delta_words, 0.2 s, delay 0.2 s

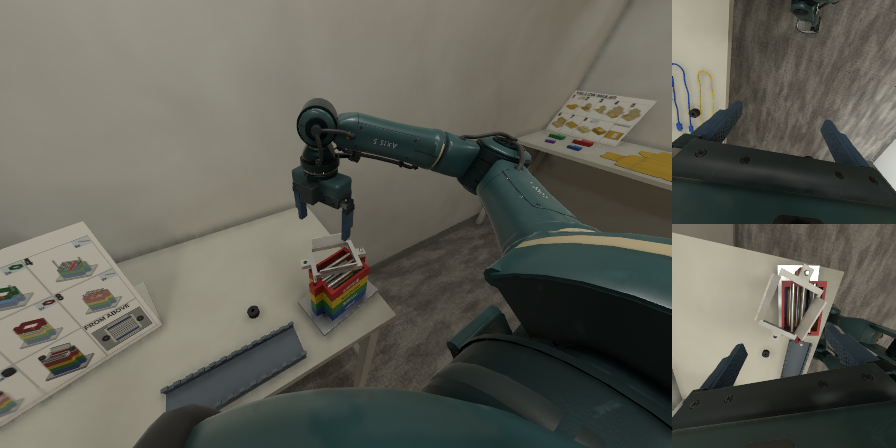R -28 314 378, 0 100 0, 81 0 -59, 110. L -443 349 -244, 0 100 0, 53 0 -85, 110. Base. Head -32 40. Camera 576, 0 64 77, 100 0 0

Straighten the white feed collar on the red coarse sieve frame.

R right 71 down 29 away 21 cw 32 L right 0 B500500500
